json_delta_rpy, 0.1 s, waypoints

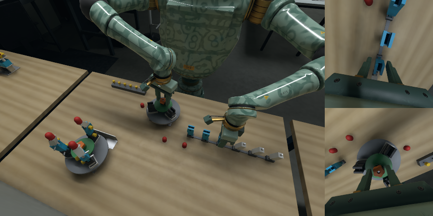R 414 -50 114, 0 0 -100, -29 -96 0, 40. L 481 231 47, 1 0 -100, -100 -1 -1, 41. Base. Camera 825 109 615, -58 -23 -79, -35 94 -2

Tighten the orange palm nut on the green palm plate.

{"right": {"position": {"x": 0.0, "y": -0.6, "z": 0.9}, "rotation": {"roll": 0.1, "pitch": 0.2, "yaw": 15.7}}, "left": {"position": {"x": -0.4, "y": 0.9, "z": -0.1}}, "base": {"forward": 0.1, "left": 0.6, "turn_left": 0.0}}
